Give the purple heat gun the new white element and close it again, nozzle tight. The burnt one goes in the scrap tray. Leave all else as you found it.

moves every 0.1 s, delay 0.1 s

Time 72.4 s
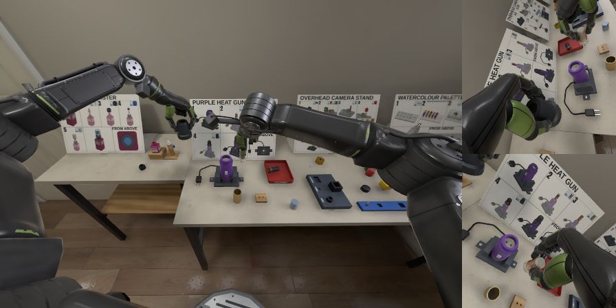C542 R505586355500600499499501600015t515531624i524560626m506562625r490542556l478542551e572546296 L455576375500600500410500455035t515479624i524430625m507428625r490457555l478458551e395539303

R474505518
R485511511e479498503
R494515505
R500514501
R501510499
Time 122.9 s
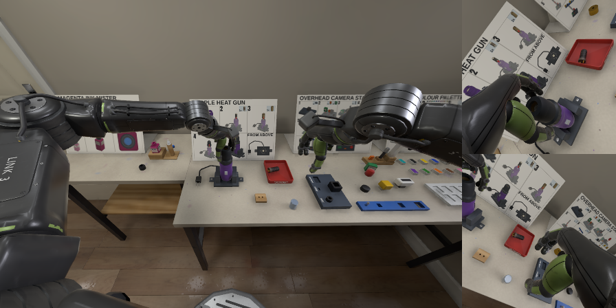C542 R555577330500600500502500600056t515511624i524582625m507582625r490541566l479539559e618541264 L494597363500600500454500411061t515492624i524415625m506415625r490459565l478460558e410538314

L501498500500451500500
L501499500500449500500l501501501
L500499499500448501500e547493512
L500499498499448501500
L500499498499449500500
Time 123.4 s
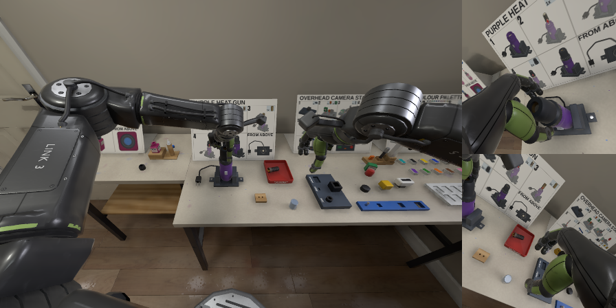C542 R555576330500600500502500600056t515511624i524582625m507582625r490541566l479539559e617541264 L494597363501600501542500409061t515492624i524415625m506415625r490460566l479461560e429533320

L500501498499449500500e546502505
L500500498499449501500e548495500
L500498498499449501500e545498498
L500498499500453500500
L499499499500463500500
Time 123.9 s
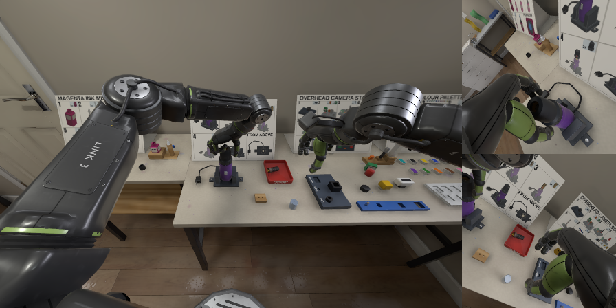C542 R554577330500600500502500600056t515511624i524582625m507582625r490541566l479539559e617541264 L494597363500600500598500482061t515492624i524415625m506415625r490460566l479461560e453532321

L499500499500474500500
L499500499500487500500
L499499498
hold
hold
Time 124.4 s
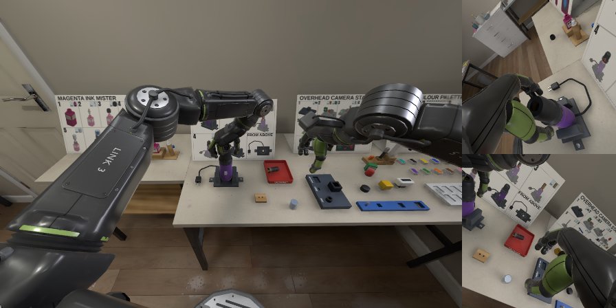C542 R554577330500600500502500600056t515511624i524582625m507582625r490541566l479539559e617541264 L494597362500600500599500514061t515492624i524415625m506415625r490460566l479461560e460537322

Lt500491500i500508500m500508500
L499499500500502500500t500487500i500512500m500512500
L499499500500504500500t500488500i500512500m500512500e501497499
L499499500500506499500t500490500i500512500m500512500e499495499
L499499499500512499500t500498500i500501500m500502500
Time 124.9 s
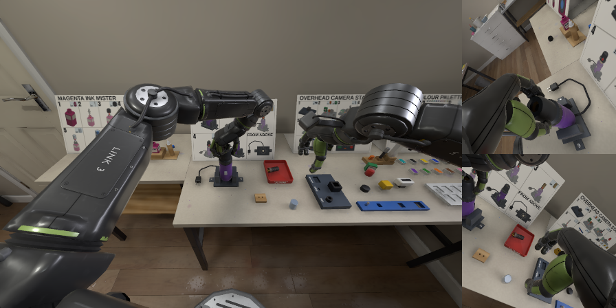C542 R555577330500600500502500600056t515511624i524582625m507582625r490541566l479539559e617541264 L494597363500600500600500509038t515480625i524426626m506427626r490460566l479461560e459536321

L499500499500520500500t500491498i499506499m500505498r500500499l500500499
L500500499500532500500t501478494i498511497m500510496r500500497l500500497
L499499499500541500500t502469490i498517495m500515494l501500497
L499499499501545500500t502474492i498515496m500513495r500500497e470485497
L499499500501545499500t502470491i498518496m500516495r500500497l501499497
